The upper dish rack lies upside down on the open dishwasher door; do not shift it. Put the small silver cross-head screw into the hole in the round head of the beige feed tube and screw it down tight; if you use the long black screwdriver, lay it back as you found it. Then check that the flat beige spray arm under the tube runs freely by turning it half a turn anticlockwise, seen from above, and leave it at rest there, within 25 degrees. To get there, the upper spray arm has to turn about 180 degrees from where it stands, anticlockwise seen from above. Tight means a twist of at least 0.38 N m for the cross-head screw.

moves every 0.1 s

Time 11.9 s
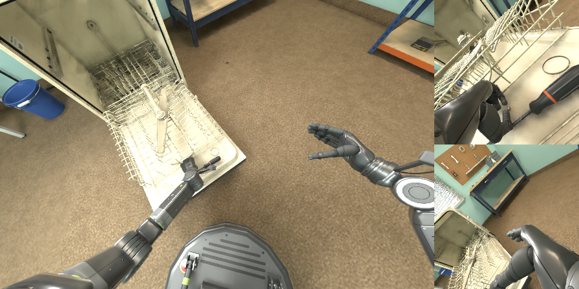C565 R561605298407524527531515594096t515488623i521606624m504606625r487607622l472604602e606599184 L443698306489599509545513411003t515466605i518439608m506457574r490460566l478461559e422619219

Li499498500
Lt506503502
hold
L495514498t506504503
L495517498t507504503
L495519498i499497501
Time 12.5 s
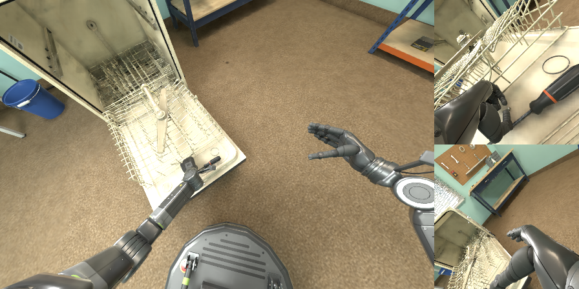C565 R561605298407523527531515594096t515488623i521606624m504606625r487607622l472604602e606599184 L443698306489599509544513411003t515466605i518440608m506457574r490460566l478461559e422619219

L495522498
R499500501 L500501500500500500500t508504503
Lt509504503
hold
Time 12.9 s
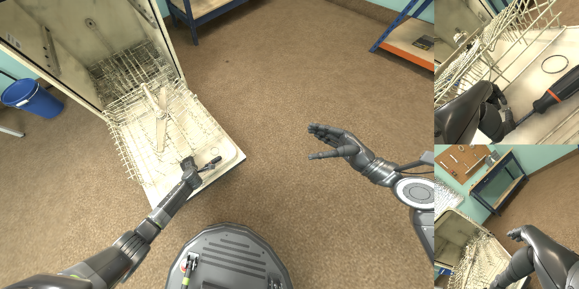C565 R561605297407524527531515594096t515488623i521606624m504606625r487607622l472604602e606598183 L444697305491599506544509411006t520469608i518438608m506457574r490460566l478461559e421618218

Li500499500
L499502500t503501500
R499500500 Lt501498500i500501500
R499500500 Lt498494499i500505500
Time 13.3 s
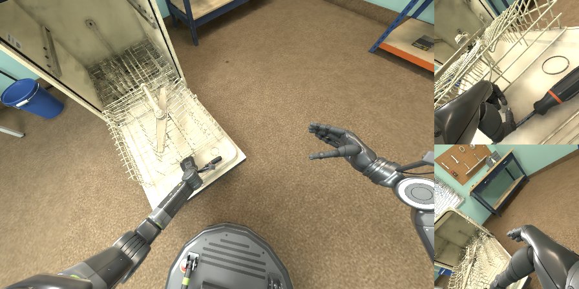C565 R561604297407524527531515594096t515488623i521606624m504606625r487607622l472604602e606599183 L444697305491599507544511411006t520469608i518440608m506457574r490460566l478461559e422618218

hold
Lt498495499i501505500
L500501499t499498499i501506499
R500499499
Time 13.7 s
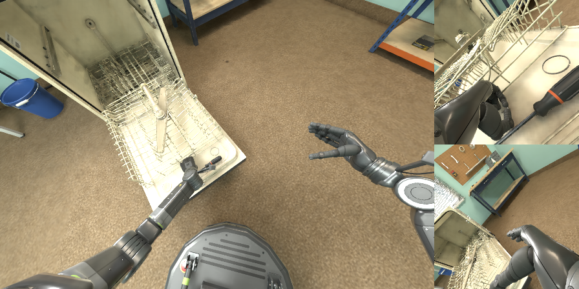C565 R561604297407524527531515594096t515488623i521606624m504606625r487607622l472604602e606598183 L443698305490599508544512411000t518463607i519446608m506457574r490460566l478461559e422618218

L500500499500500500500t499499500
Lt500500499i500501499
Lt500499498i500503498m500500497r500500497l501499498
hold
